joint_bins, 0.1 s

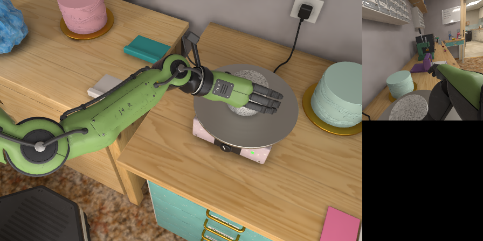R joints 12 52 67 -46 116, 538 -680 222, 70 -17 -70, -12 -99 12, 96, tips 15 -36 106, 21 130 107, 4 130 108, -12 130 105. Torso joints 902. Camera 22 -761 827, 49 25 -84, 45 -89 0

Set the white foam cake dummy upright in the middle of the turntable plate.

121 133 141 113 139 255 128 128 128 128 128 128 128 128 128 128 128 128 128
